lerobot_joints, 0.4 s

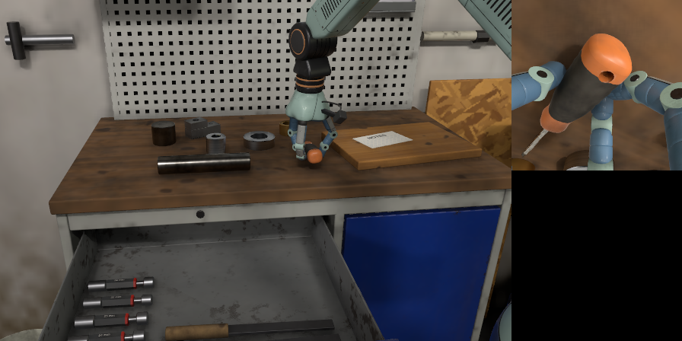R joints 21 37 85 2 46 -70, 534 -214 223, 6 -6 -100, 66 75 0, 21, tips 0 -36 146, 12 8 141, 0 5 144. Torso joints 268. Camera 10 625 607, 57 -72 -40, -78 -62 0
{"j1.pos": 20.6, "j2.pos": 36.7, "j3.pos": 84.9, "j4.pos": 1.6, "j5.pos": 46.1, "j6.pos": -69.7, "grip.pos": 15, "thumb_x.pos": 0.0, "thumb_y.pos": -35.8, "thumb_z.pos": 146.1, "index_x.pos": 12.4, "index_y.pos": 7.8, "index_z.pos": 141.5, "middle_x.pos": 0.0, "middle_y.pos": 5.4, "middle_z.pos": 143.6, "t1.pos": 268.1}

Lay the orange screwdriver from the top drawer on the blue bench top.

{"j1.pos": 20.6, "j2.pos": 37.1, "j3.pos": 85.0, "j4.pos": 1.5, "j5.pos": 45.6, "j6.pos": -69.6, "grip.pos": 5, "thumb_x.pos": 1.0, "thumb_y.pos": -16.1, "thumb_z.pos": 139.8, "index_x.pos": 7.2, "index_y.pos": 4.1, "index_z.pos": 138.4, "middle_x.pos": 2.7, "middle_y.pos": -15.0, "middle_z.pos": 135.4, "t1.pos": 268.1}
